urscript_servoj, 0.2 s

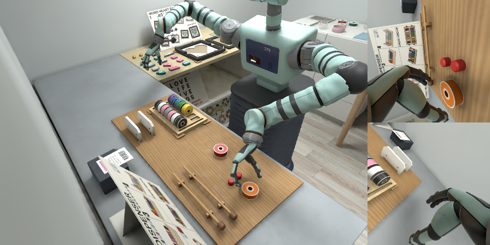R joints 75 107 -60 119 100 -63 58, 492 -383 182, 0 0 -100, 100 0 0, 68, tips 13 -1 105, 20 80 105, 6 79 105. L joints 103 72 -114 108 52 -75 78, 591 362 65, 18 68 -71, -97 26 0, 67, tips 13 1 105, 20 -79 106, 5 -79 105. Torso joints 193. Base. Camera 1026 654 704, -44 -65 -62, -80 59 -6
servoj([1.3011, 1.8657, -1.0542, 2.0705, 1.7442, -1.1036, 1.0053]) # right
rq_move(41) # right
set_thumb([0.013, -0.001, 0.105]) # right
set_index([0.020, 0.080, 0.105]) # right
set_middle([0.006, 0.079, 0.105]) # right
servoj([1.8045, 1.2532, -1.9975, 1.8879, 0.9086, -1.3177, 1.3695]) # left
rq_move(42) # left
set_thumb([0.013, 0.001, 0.105]) # left
set_index([0.020, -0.079, 0.106]) # left
set_middle([0.005, -0.079, 0.105]) # left
set_torso([0.193])
set_base([0.000, 0.000, 0.0000])

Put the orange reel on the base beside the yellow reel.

servoj([1.3014, 1.8646, -1.0541, 2.0699, 1.7441, -1.1046, 1.0059]) # right
set_middle([0.006, 0.080, 0.105]) # right
servoj([1.7664, 1.2402, -1.9978, 1.8676, 0.8691, -1.3025, 1.3893]) # left
set_index([0.020, -0.079, 0.105]) # left
set_base([0.000, 0.000, -0.0001])
